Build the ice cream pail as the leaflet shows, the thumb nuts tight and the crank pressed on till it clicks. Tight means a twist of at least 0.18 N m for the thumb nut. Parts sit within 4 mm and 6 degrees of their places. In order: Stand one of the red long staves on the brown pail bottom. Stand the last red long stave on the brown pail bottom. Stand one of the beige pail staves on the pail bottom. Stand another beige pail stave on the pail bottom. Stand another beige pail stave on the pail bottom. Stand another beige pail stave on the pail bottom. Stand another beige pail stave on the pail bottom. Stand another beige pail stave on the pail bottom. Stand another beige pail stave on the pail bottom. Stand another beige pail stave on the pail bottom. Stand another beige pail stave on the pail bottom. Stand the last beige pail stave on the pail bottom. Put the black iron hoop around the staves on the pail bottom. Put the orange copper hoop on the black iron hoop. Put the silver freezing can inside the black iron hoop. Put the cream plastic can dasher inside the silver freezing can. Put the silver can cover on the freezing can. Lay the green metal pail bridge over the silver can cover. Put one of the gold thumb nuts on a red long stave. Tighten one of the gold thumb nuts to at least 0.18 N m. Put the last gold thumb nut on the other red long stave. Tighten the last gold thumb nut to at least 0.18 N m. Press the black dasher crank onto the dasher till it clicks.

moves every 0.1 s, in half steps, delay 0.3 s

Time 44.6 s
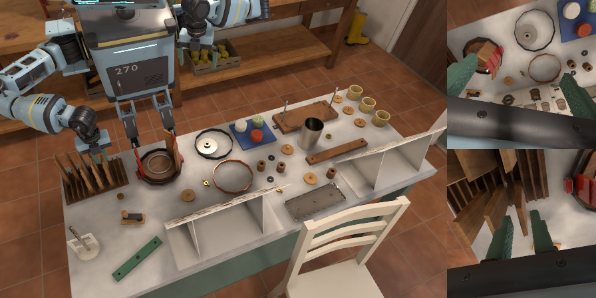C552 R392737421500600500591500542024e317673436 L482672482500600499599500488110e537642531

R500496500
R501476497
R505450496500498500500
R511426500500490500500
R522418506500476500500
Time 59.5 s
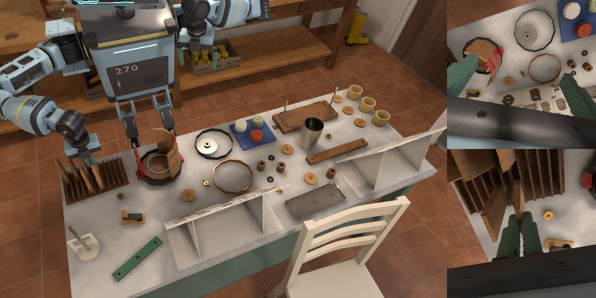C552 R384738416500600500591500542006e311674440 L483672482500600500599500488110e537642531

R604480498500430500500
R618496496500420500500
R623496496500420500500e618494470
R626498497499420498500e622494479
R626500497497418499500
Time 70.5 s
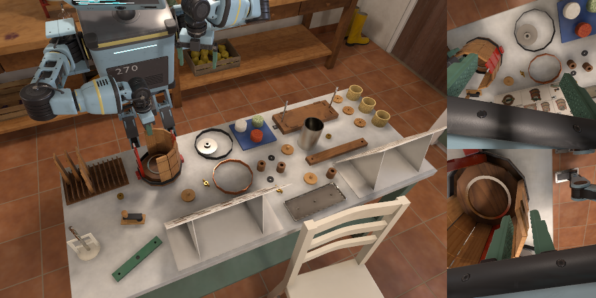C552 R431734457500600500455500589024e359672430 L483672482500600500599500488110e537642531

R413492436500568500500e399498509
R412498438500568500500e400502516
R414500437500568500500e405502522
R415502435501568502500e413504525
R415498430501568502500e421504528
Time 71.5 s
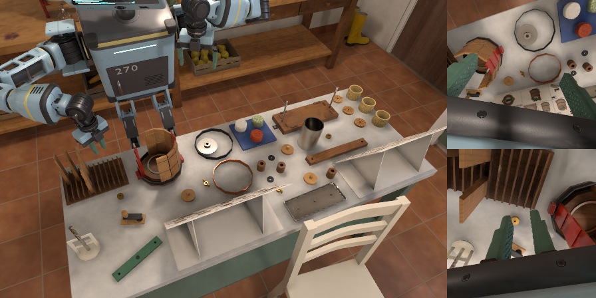C552 R389729424501600500565499576024e315669438 L482672482500600500599500488110e537642531

R464500468498530501500
R482502484500516500500
R495500493500504500500
hold
hold
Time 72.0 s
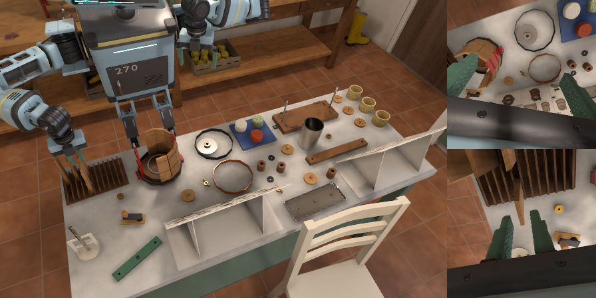C552 R374729412500600500590500543024e304671444 L482672482500600500599500488110e537642531

R500514500
R500528500
R500536500
R500534500
R502528499
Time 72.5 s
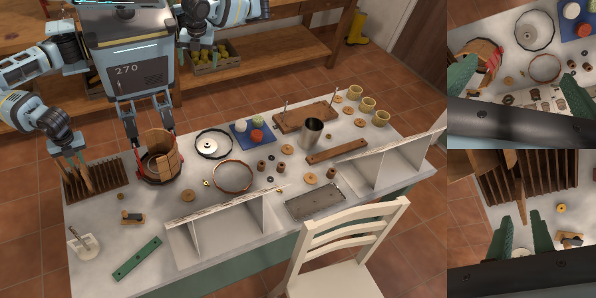C552 R374731412500600500591500542024e304671444 L483672482500600499599500488110e537642531

R500518500500500500476
R500510500
hold
hold
R500494500
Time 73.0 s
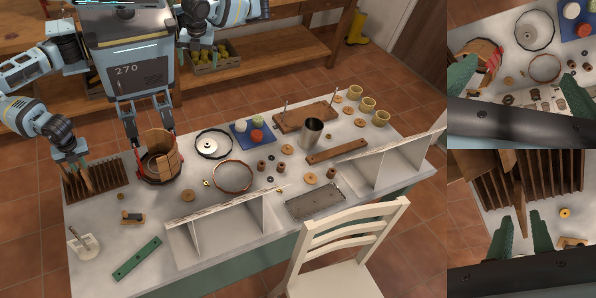C552 R374738412500600500591500542016e305674443 L483672482500600499599500488110e537642531

R500472500
R504444498500498500500
R516420497500492500500e513466494
R536414497500484500500e530462485
R570440500501468502500e557468471
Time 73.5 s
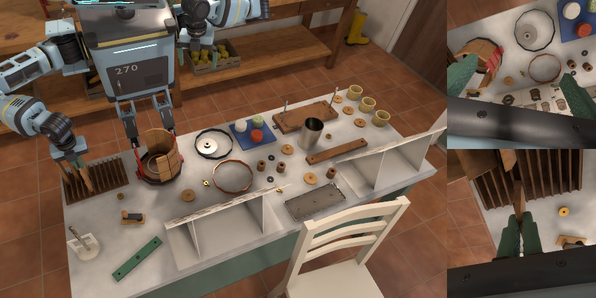C552 R374735412500600500590500543006e304674444 L482672482500600500599500488110e537642531

R598476500501452502500e583480459
R612494501500446500500e593490459
R615498502499444498500e598496464
R617496503499444498500e607494470
R617502503500444500500e612496477
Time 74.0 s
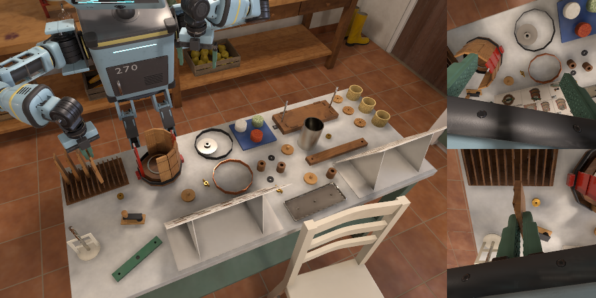C552 R391720412499600500575500566006e316666438 L482672482500600499599500488110e537642531

R617502503499444498500
R613504505499446498500
R608504503497448499500
R594512505498454501500
R555524522500472500500
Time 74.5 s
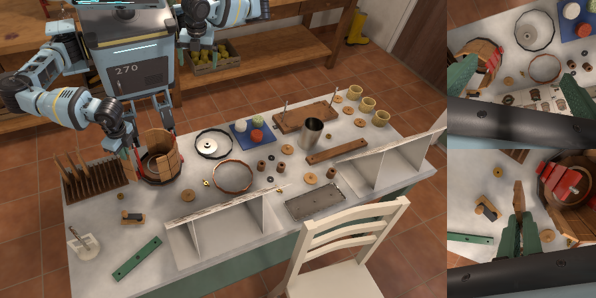C552 R423720412500600501531500595006e345665430 L483672482500600500599500488110e537642531

R517536538e506510499
R497542532499500498500
R494540516
R497526503
R500510500
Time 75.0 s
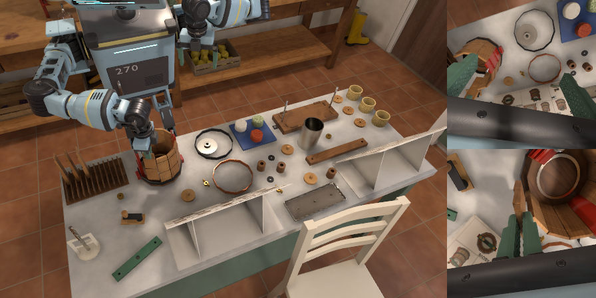C552 R439726418500600500504500600006e363668431 L483672482500600500599500488110e537642531

hold
hold
R502502505
R507508510
R506512508
R502514504
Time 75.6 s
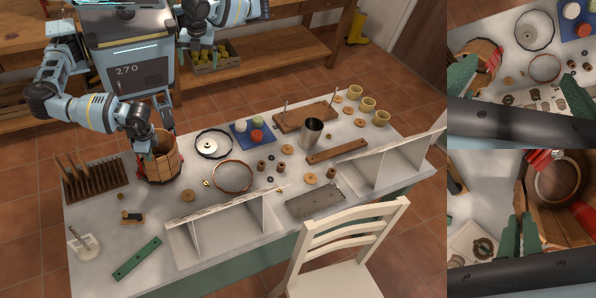C552 R438731419500600500505500600006e362671430 L482672482500600499599500488110e537642531

R500518500
R500520500
R500520500
R500520500
hold
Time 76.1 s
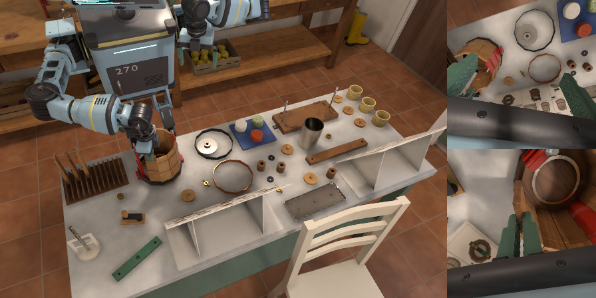C552 R439734420500600500505500600006e363673430 L482672482500600499599500488110e537642531

R500504500
hold
hold
R500500500500500500518
hold
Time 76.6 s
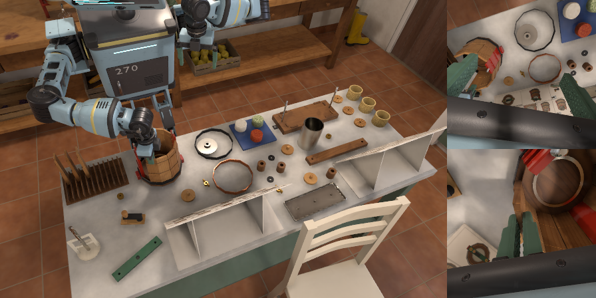C552 R439738420500600500505500600006e363675430 L482672482500600499599500488110e537642531

hold
hold
R498486501
R494460501500502500500
R477436503500510500500e474460500
R454420505500520500500e454450500
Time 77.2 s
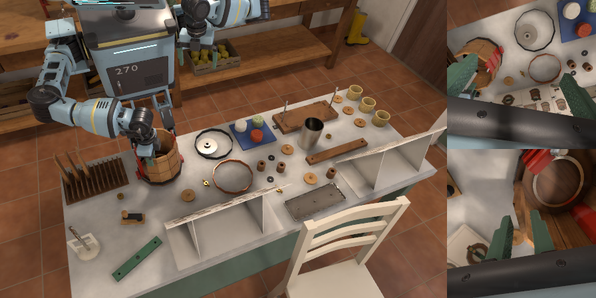C552 R439738420500600500505500600024e363675430 L482672482500600499599500488110e537642531

R427432508500530500500
R404462509500540500500
R388490510500546500500
R384506514500548500500e386500515
R385518518503548501500e390504522
